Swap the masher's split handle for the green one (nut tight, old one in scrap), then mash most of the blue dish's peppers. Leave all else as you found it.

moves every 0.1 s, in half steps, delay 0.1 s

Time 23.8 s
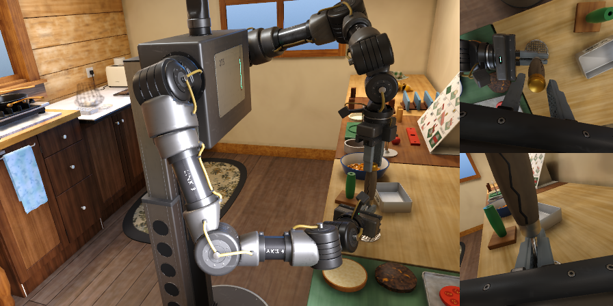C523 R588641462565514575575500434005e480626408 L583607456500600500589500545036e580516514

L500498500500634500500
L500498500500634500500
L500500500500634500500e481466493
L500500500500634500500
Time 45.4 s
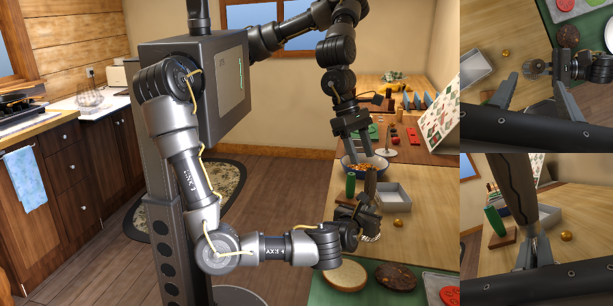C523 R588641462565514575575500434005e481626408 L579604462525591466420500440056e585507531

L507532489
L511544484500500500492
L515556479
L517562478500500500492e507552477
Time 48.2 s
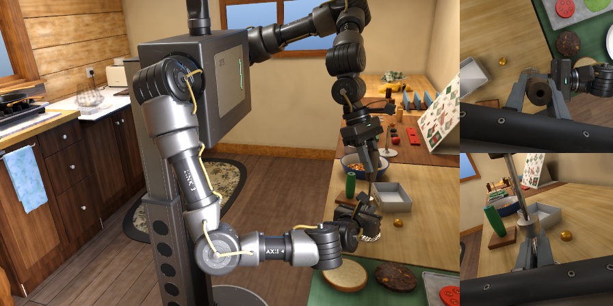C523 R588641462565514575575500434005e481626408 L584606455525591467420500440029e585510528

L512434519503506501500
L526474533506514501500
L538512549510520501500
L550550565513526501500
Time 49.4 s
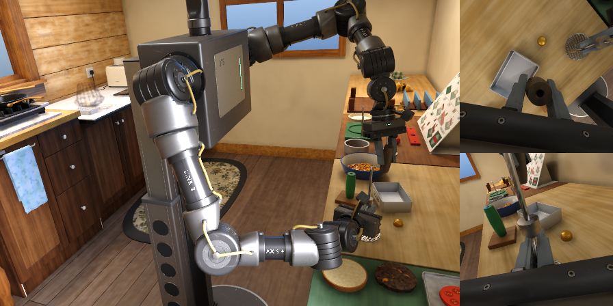C523 R588641462565514575575500434005e480626408 L607621487507597476402503483029e595519555

L547566565507526503500e510558531
L531548546507520503500e506544517
L521530529504514502500e504536514
L508514514
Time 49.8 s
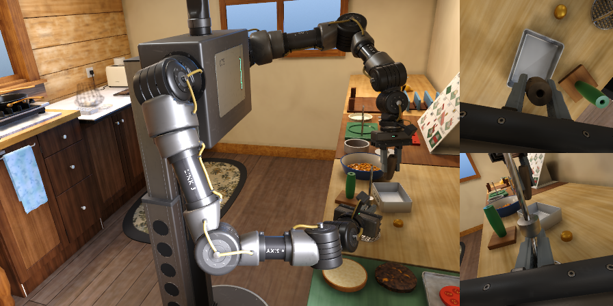C523 R588641462565514575575500434005e481626408 L616634500500598480400500500029e597531562

hold
hold
hold
hold
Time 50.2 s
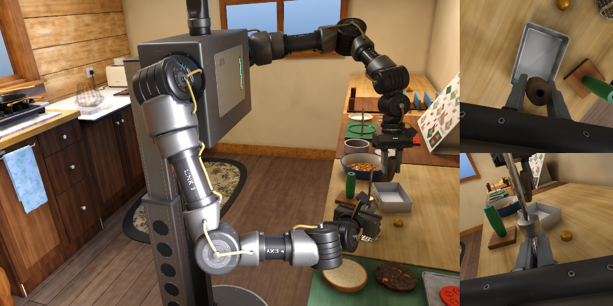C523 R588641462565514575575500434005e481626408 L618636502499598481400500503029e597534563

hold
L500506500
L500518500
L500534500
L500548500500500500504
L499556498
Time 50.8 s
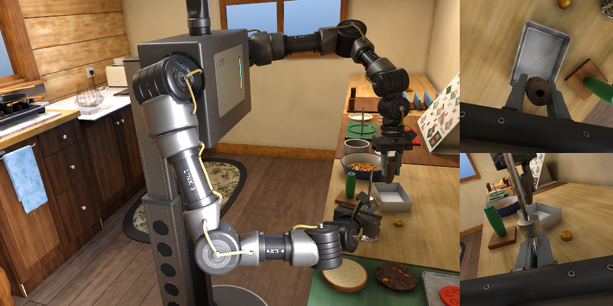C523 R588641462565514575575500434005e481626408 L618639502499598481400499503029e597536562

L500554496499500498508
L500542488
L498530482
L499522475
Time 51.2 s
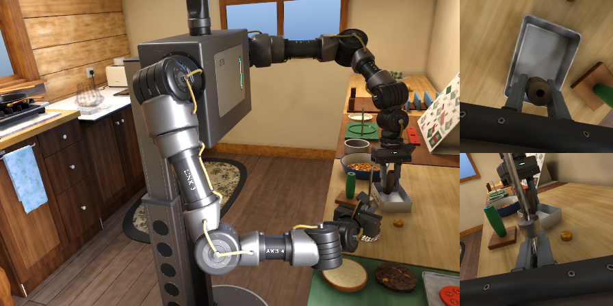C523 R588641462565514575575500434005e481626408 L618650500499598481400500503029e597545559

L497520473
L499522475
R500500500 L500526481
L500524488
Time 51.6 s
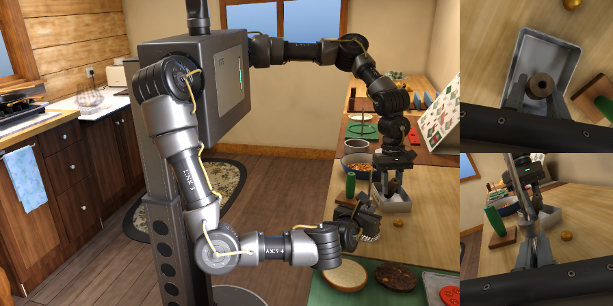C523 R587641462565514575575500434005e480626408 L617653495500598481400500503029e597548553

L500520496501500502515
L499508498500500500507
hold
hold
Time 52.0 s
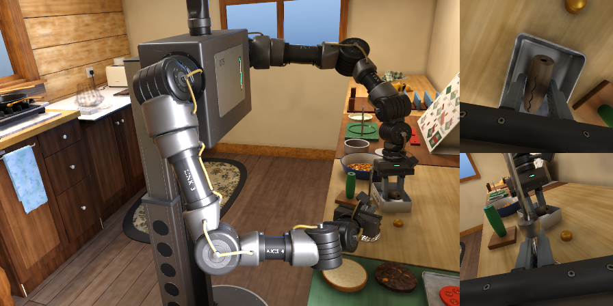C523 R588641462565514575575500434005e480626408 L617656494499598482400500503044e596550552

hold
hold
hold
hold
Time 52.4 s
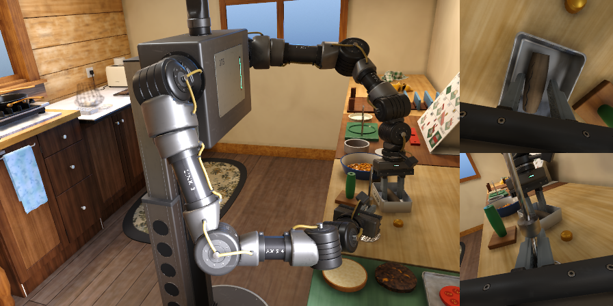C523 R588641462565514575575500434005e480626408 L617656494499598481400500503037e596550552

hold
L501492502
L499482503
L499464506
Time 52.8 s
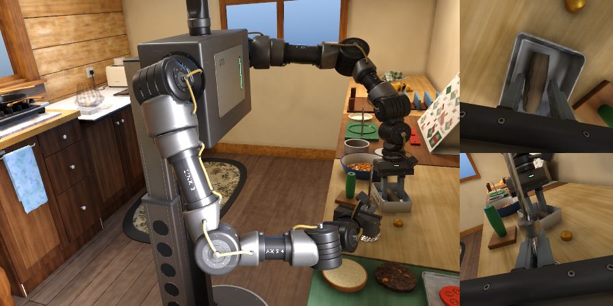C523 R588641462565514575575500434005e480626408 L617655494499598481400500503037e597549553

L498448508500498500500
L490434506500492500500
L475428501500482500508
L453428489499466498500
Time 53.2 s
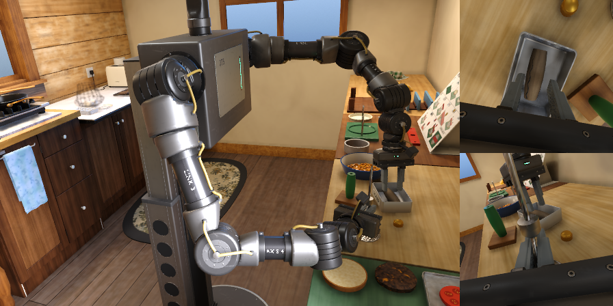C523 R588641462565514575575500434005e480626408 L616645495500598481400500500037e597541557

L434432482498452497515
L419440480497440495500e499464506
L411450490495434496505e498470497
L410464511492430495500e498480497
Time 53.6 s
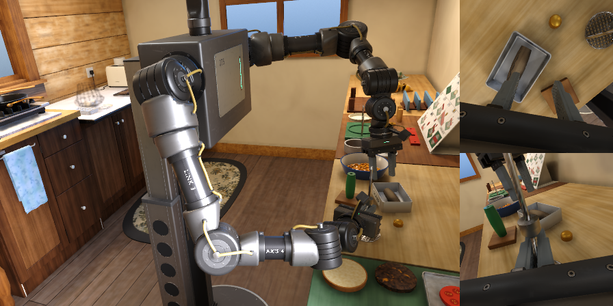C523 R588641462565514575575500434005e480626408 L606634493508598481404502473052e597535560

L412478533491430496500e500490507
L422492553489436497500e500498512
L434500560489444497500
L454506550493458497500
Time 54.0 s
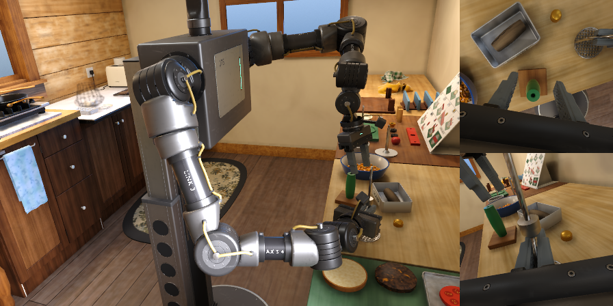C523 R587641462565514575575500434005e480626408 L589628497519596481425502434056e597533560

L469504533497472499500
L485504517498486501500
hold
hold
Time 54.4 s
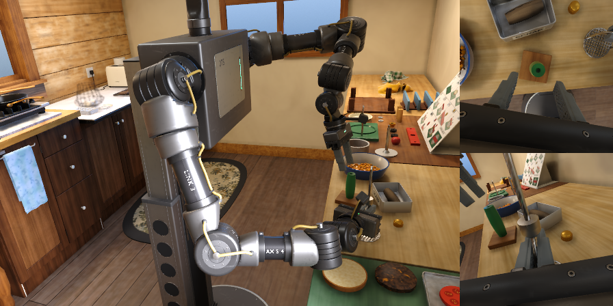C523 R587641462565514575575500434005e480626408 L583629505524595482440500420056e597533560

hold
hold
L501506497
L502516496500500500503
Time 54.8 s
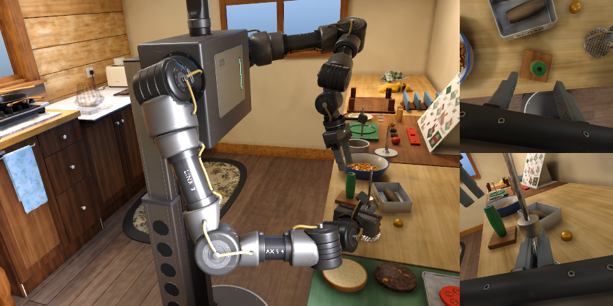C523 R588641462565514575575500434005e480626408 L582629505524595482441500420056e597533561

L506532494
L511546491500500500491
L514560489
L518566487500500500487
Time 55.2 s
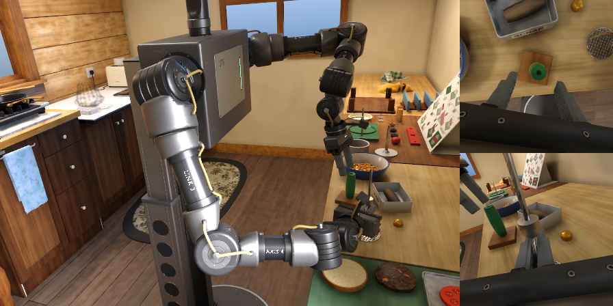C523 R587641462565514575575500434005e480626408 L584636504524595482441500420059e597541560

L516560488
L514548492
L507530496
L503518498
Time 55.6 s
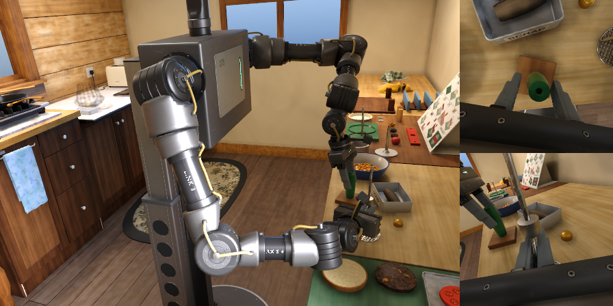C523 R588641462565514575575500434005e480626408 L586646502524595482441500420046e597548560

hold
hold
hold
L500500500500500500472
hold
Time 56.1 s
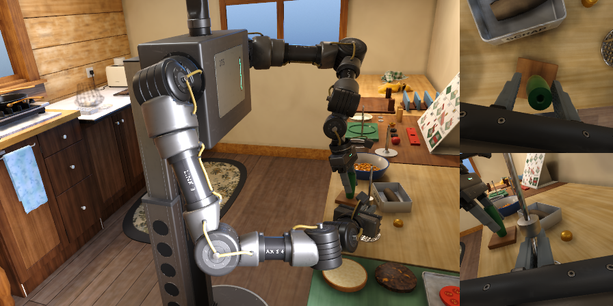C523 R588641462565514575575500434005e480626408 L587648501524595482441500420046e597550560

hold
hold
hold
hold
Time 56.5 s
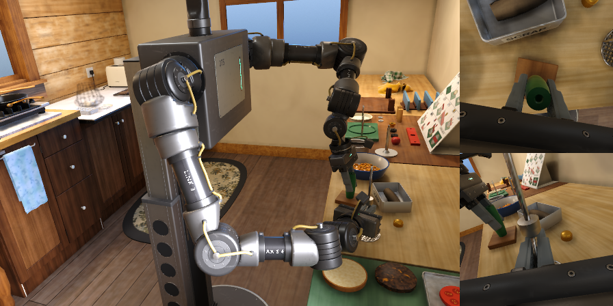C523 R588641462565514575575500434005e480626408 L587648501524595482441500420029e597550560

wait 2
L498492501
L498484501e499482494
L500470500
L500460500
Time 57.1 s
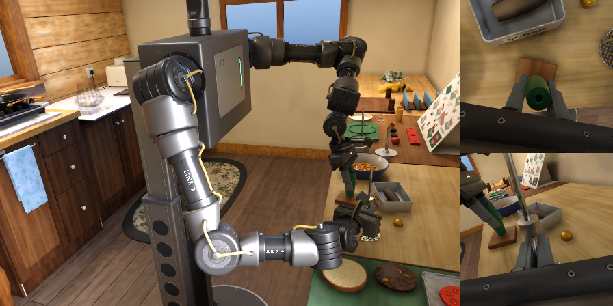C523 R588641462565514575575500434005e480626408 L587647501524595482441500420028e597549560

L501444494
L499434487500502500500
L498422471500506500500
L496412455500510500500
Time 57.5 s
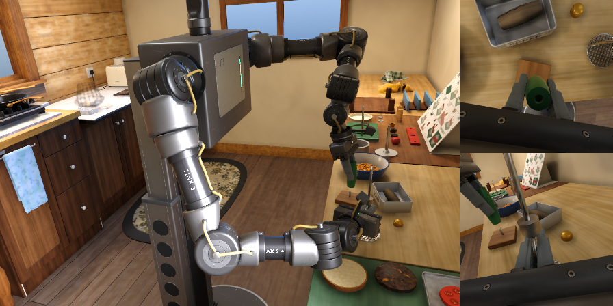C523 R588641462565514575575500434005e480626408 L587636500524595481440499420028e597541559

L495404439502514499500e490416457
L494398426502516499500
L493396417501516502500
L493400413501516502500
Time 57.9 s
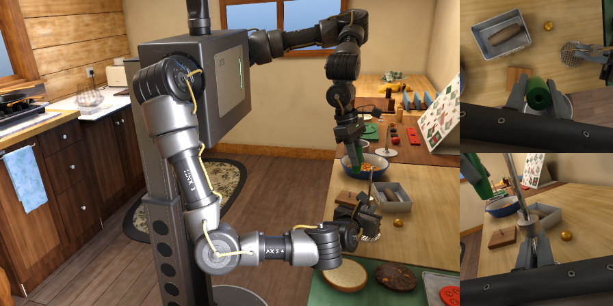C523 R588641462565514575575500434005e480626408 L586615486522595479432500427028e595523549

L494406407500518500500
L492414401500518500500
L491428399500516500500
L492442404500514500500e468466433
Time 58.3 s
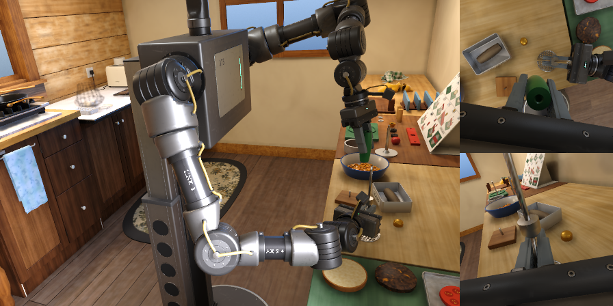C523 R588641462565514575575500434005e480626408 L585600470519596478425500434028e591514541

L494466423499512498500e473478446
L497484446497510499500e481490462
L498502471
L499510487
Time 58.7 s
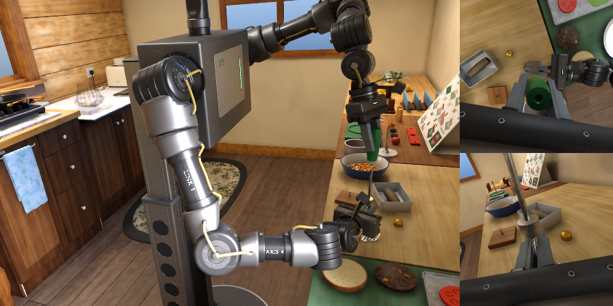C523 R587641462565514575575500434005e480626408 L584594456518595476420500440028e585509530

hold
hold
L500500500
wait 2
L499502503
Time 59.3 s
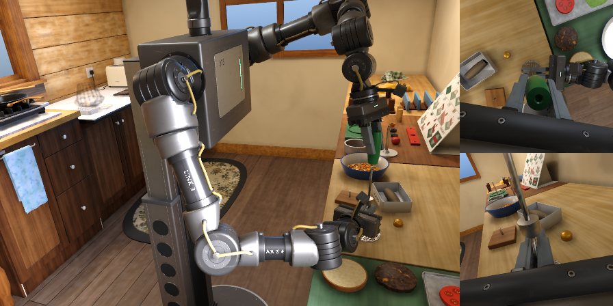C523 R587641462565514575575500434005e480626408 L584595455518595476420500440028e585511528

L499504503
L499508503
L500512500
L500516500
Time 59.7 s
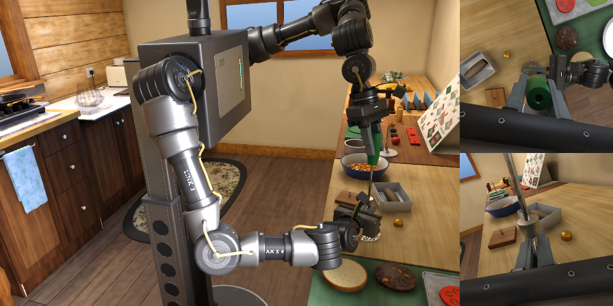C523 R587641462565514575575500434005e480626408 L584597456518595476420500440028e586512528

L500522500
L500532500
L498544501
L500558500
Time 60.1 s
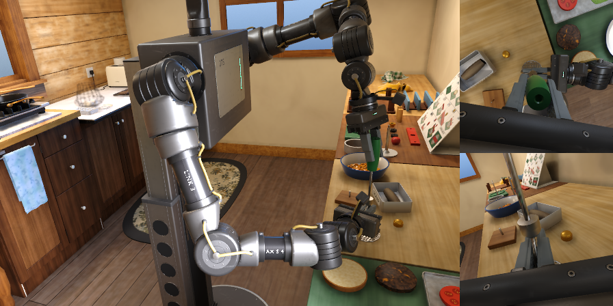C523 R587641462565514575575500434005e480626408 L584602456518595476420500440028e586514528

L500570500
L500574500
L498570501
L501556502
